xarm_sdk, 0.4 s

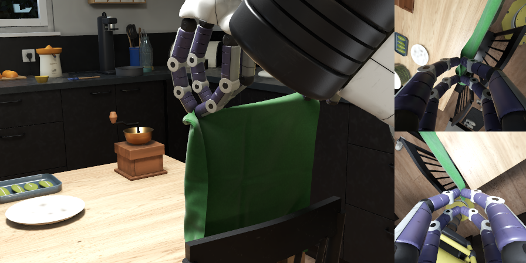R 475 88 1077, 9 21 -97, 51 -85 -14, 0, tips 29 -11 236, 29 13 235, -29 10 236, -29 -9 236. L 626 340 1083, 28 -11 -96, -96 5 -28, 0, tips 30 11 236, 29 -11 236, -29 -12 235, -29 12 235. Camera 131 1174 1232, 51 -83 -21, -85 -52 -2
right.set_servo_cartesian([475.2, 87.7, 1076.8, -172.0, -10.3, 29.5])
right.set_gripper_position(0)
right.move_thumb(29.4, -10.8, 235.6)
right.move_index(29.5, 13.2, 235.4)
right.move_middle(-29.5, 10.2, 235.6)
right.move_ring(-29.5, -8.8, 235.9)
left.set_servo_cartesian([626.0, 339.5, 1082.7, -163.5, -5.0, -94.7])
left.set_gripper_position(0)
left.move_thumb(30.0, 11.1, 235.7)
left.move_index(29.5, -11.2, 235.6)
left.move_middle(-29.5, -11.8, 234.7)
left.move_ring(-29.5, 12.2, 234.6)

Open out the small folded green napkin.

right.set_servo_cartesian([478.1, 83.1, 1061.9, -172.3, -9.2, 36.3])
right.move_thumb(29.3, 15.2, 222.7)
right.move_index(29.5, -21.8, 217.5)
right.move_middle(-29.5, -24.7, 216.6)
right.move_ring(-29.5, 27.2, 215.9)
left.set_servo_cartesian([623.6, 346.3, 1068.8, -165.0, -4.7, -109.4])
left.move_thumb(29.0, -14.7, 222.8)
left.move_index(29.5, 24.8, 216.7)
left.move_middle(-29.5, 21.0, 217.7)
left.move_ring(-29.5, -19.9, 217.6)
